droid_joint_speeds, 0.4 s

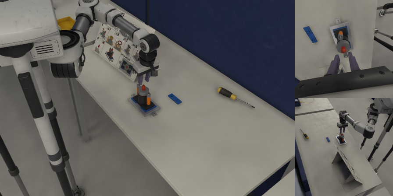R joints -69 100 90 136 85 94 8, 564 51 153, -5 20 -98, -96 -28 0, 28. Torso joints 672. Base. Camera 231 -965 988, 24 71 -66, 95 -33 0

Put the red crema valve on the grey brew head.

[-0.06, 0.11, -0.35, 0.06, -0.33, 0.15, -0.03, 0.46, 0.001, 0.000, 0.000, 0.000]
